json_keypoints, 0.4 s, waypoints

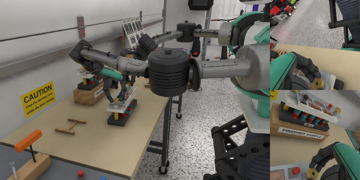R 538 -88 965, 3 -2 -100, 78 -63 3, 18, tips 14 31 124, 23 64 124, 6 64 124, -10 43 55, -22 42 51. L 540 95 965, -2 -3 -100, 69 72 -4, 18, tips 16 -30 124, 24 -63 124, 6 -63 124, -10 -43 56, -22 -42 51. Base. Camera 278 766 1298, 24 -89 -38, -96 -27 0
{"right": {"points": [535.2, -85.5, 1084.4, 523.7, -76.2, 963.9, 553.2, -100.2, 965.2], "thumb": [14.4, 30.8, 123.9], "index": [23.3, 63.8, 124.5], "middle": [5.6, 63.8, 124.5], "ring": [-10.0, 43.3, 55.5], "little": [-21.7, 41.7, 50.6]}, "left": {"points": [542.5, 98.8, 1084.5, 552.6, 108.9, 963.8, 526.4, 81.6, 965.3], "thumb": [16.0, -30.5, 123.6], "index": [24.0, -63.5, 124.4], "middle": [5.7, -63.2, 124.1], "ring": [-9.9, -43.1, 55.8], "little": [-21.8, -41.6, 51.0]}, "base": [0.0, 0.0, 0.000]}

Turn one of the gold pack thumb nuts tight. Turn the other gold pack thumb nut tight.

{"right": {"points": [535.6, -87.7, 1086.7, 520.3, -81.4, 966.0, 558.4, -97.2, 967.4], "thumb": [14.6, 29.6, 124.0], "index": [23.7, 66.0, 124.6], "middle": [5.6, 66.1, 124.8], "ring": [-10.1, 43.6, 55.2], "little": [-21.0, 41.0, 51.5]}, "left": {"points": [540.9, 98.0, 1086.5, 548.2, 113.1, 965.9, 529.0, 76.7, 967.2], "thumb": [16.0, -29.2, 123.7], "index": [23.9, -65.7, 124.6], "middle": [5.7, -65.5, 124.3], "ring": [-10.0, -43.3, 55.6], "little": [-21.4, -41.6, 51.0]}, "base": [-0.1, -0.3, 0.000]}
